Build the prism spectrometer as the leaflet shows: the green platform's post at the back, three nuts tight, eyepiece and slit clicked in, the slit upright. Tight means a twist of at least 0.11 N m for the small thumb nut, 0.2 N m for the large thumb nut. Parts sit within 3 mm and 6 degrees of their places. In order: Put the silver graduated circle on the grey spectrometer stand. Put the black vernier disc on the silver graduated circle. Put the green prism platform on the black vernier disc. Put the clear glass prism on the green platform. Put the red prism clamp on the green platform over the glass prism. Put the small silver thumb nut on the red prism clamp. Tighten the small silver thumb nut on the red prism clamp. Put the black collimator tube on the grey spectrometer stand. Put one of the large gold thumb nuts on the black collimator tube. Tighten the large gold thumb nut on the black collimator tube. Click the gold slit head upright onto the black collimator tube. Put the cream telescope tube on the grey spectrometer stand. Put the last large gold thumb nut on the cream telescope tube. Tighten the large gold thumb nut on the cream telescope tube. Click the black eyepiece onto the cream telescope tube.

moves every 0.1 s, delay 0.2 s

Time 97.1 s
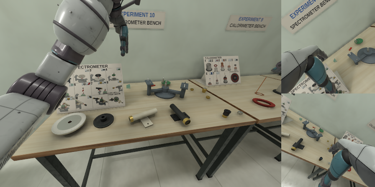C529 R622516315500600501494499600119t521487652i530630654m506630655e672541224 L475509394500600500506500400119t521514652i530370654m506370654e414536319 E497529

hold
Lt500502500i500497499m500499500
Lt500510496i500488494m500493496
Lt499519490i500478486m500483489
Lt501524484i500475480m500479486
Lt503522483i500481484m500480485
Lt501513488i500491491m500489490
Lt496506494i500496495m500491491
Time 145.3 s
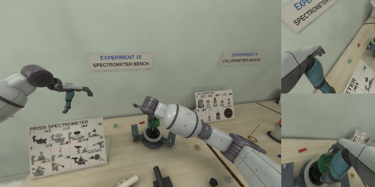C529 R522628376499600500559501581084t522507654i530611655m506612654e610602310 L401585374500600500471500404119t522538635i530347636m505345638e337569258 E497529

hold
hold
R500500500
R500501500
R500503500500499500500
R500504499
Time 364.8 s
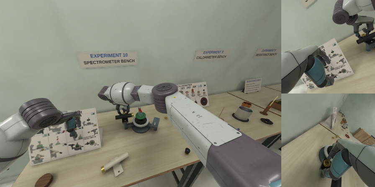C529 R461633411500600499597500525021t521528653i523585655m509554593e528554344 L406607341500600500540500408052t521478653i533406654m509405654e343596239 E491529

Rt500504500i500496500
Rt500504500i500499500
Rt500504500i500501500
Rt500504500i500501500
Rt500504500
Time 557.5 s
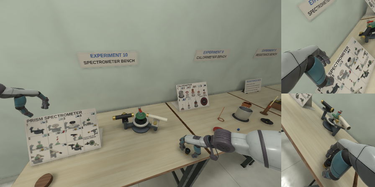C529 R579659343500600499437500578050t522523654i534593655m509593654e669551254 L348584357500600500481500402052t521478653i533406654m509405654e334576230 E491529

Rt500507500i500495500m500495500
Rt500507500i500495500
Rt500506500i500495500m500495500
Rt500505500i500495500m500495500
Rt500505500i500495500m500495500
Rt500505500i500495500m500495500
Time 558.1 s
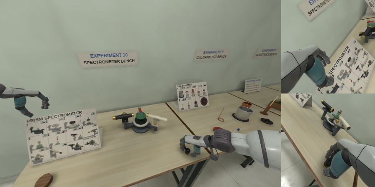C529 R579659343500600499437500578036t522531654i534587655m509587654e669551254 L348584357500600500481500402052t521478653i533406654m509405654e334576230 E491529

Rt500505500i500495500m500495500
Rt499505500i500495500m500495500
Rt499505500i500495500m500495500
Rt500501500i500494500m500499500
Ri500497500
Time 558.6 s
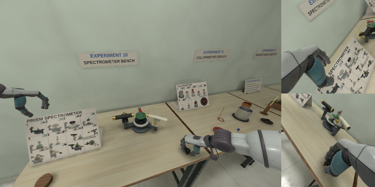C529 R579659343500600499437500578022t522538654i534580655m509580655e669551254 L348584357500600500481500402052t521478653i533406654m509405654e334576230 E491529

Rt501515495i499494498m500493497
Rt503528490i498490496m499487495
Rt503528490i498489496
Rt502525491i498488496m499487495
Rt502524492
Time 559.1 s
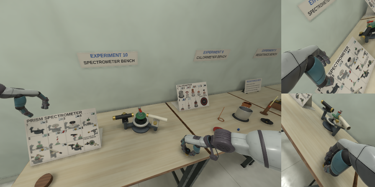C529 R580659343500600499437500578017t522541653i534577655m509579654e669551254 L348584357500600500481500402052t521478653i533406654m509405654e334576230 E491529

hold
hold
R500497500
R500492501500501500500
R500486502497504502500
R499483505493508504500
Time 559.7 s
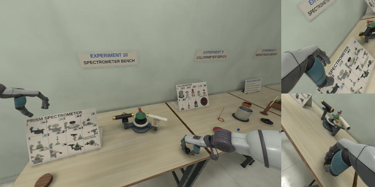C529 R580658344500600499438500578016t522542653i534577655m508579654e669550253 L348584357500600500481500402052t521478653i533406654m509405654e334576230 E491529

R499484509488514507500
R499487513484518508500
R500489516482520509500
R500490517482521510500
R499491516482521510500
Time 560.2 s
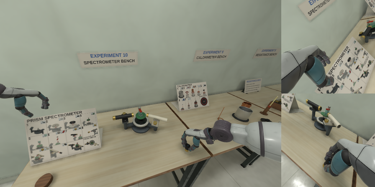C529 R579650348484596478459514590016t522542653i534577655m508579654e669550257 L348584357500600500481500402052t521478653i533406654m509405654e334576230 E491529

R500492516482521509500t501525491i498487495m500486494e495497518
R500493516482521509500t501523492i498488496m500487495e495497517
R500492518481523510500
R499494517481522510500
R499494515482521509500t502527490i497487496m499485494
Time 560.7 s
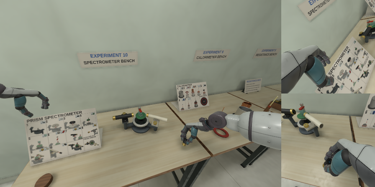C528 R577645356455580460491541591016t522542653i534577654m509579655e666550265 L348584357499600500481500402052t521478653i533406654m509405654e334576230 E491529

R500494514483521509500t502525491m499486494
R499494514483521509500t502529489i497486495m499484493
R499495514482521509500t503532487i497484494m500483492
R498496514482521509500t503533486i497483493m500482492
R498496514482521510500
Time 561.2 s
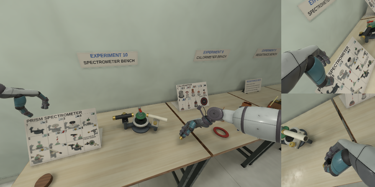C529 R575640363426555460514570570016t522542653i534577654m508579654e664551271 L348584357499600500481500402052t521478653i533406654m509405654e334576230 E491529

R498495513482521510500
R498495512483521509500
R497495512483521509500
R496495512482522510500
R495496512482522510500e498499504
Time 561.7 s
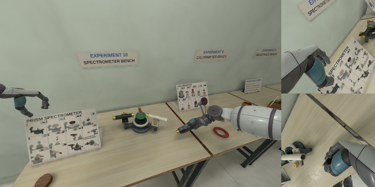C529 R573637371406529480520591536016t522542653i534577654m509579654e662552274 L348584357500600500481500402052t521478653i533406654m509405654e334576230 E491529

R495496511482521510500
R494494511482521510500
R494496510482521509500t502530488i498484495m499483493
R492495511483520509500t502531488
R489496510484518509500t503533487i497483494m499482492
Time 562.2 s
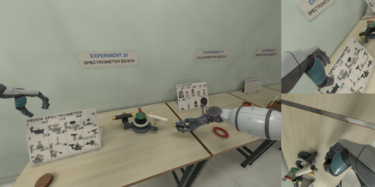C529 R569633379401509514508600496016t522542653i534577654m509579654e662553276 L348584357500600500481500402052t521478653i533406654m509405654e334576230 E491529

R487498509487515507500t502527490i497486495m499484493
R487499507492510504500t501523492i497489496m499486494
R489499504496505502500
R494500502
hold
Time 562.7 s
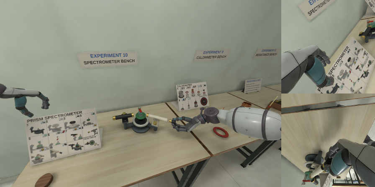C529 R563632384406503535494597475016t521541653i534577654m509579654e661554278 L348584357500600500481500402052t521478653i533406654m509405654e334576230 E491529

R500500500
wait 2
R499500500
R498500500500501500500
R497500500
R497500500
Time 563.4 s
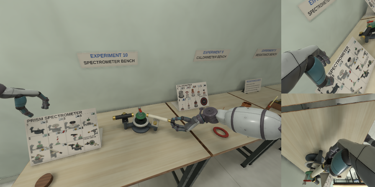C529 R562632385407503536494597475016t521541653i533577654m509579654e661554278 L348584357500600500481500402052t521478653i533406654m509405654e334576230 E491529

R497499500
R497500501
R497500501
R498500501
R498499501
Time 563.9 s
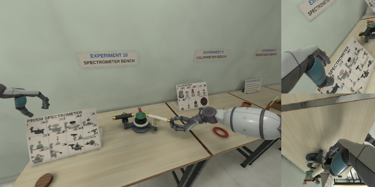C529 R561632385407503536494597475016t521541653i533577654m509579654e660554279 L348584357500600500481500402052t521478653i533406654m509405654e334576230 E491529

R497500501
R496500501
R496500501
R496500502
R496500502e498497505
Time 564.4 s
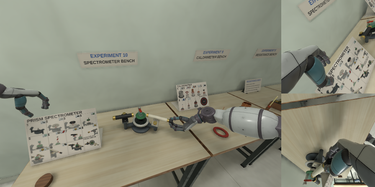C529 R559632386407503536494597475016t521541653i533577654m509579654e660554280 L348584357500600500481500402052t521478653i533406654m509405654e334576230 E491529

R496500502
R496499501
R497499501
R497500501
R497500501
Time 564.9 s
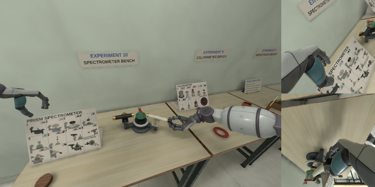C529 R557632386407503536494597475016t521542653i533577654m509579654e659553282 L348584357500600500481500402052t521478653i533406654m509405654e334576230 E491529

R497500501
R497500501
R496500502t501525491i498487496m499486494
Rt501528489i498486495m499484493
R495500501t502531487i498484494m499483492
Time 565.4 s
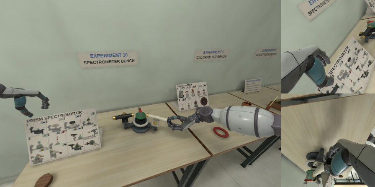C529 R556632387407503536494597475016t521541653i533577654m509579654e658553283 L348584357499600500481500402052t521478653i533406654m509405654e334576230 E491529

Rt502533487m500482492
hold
hold
R497499501
R498499501
R498500501
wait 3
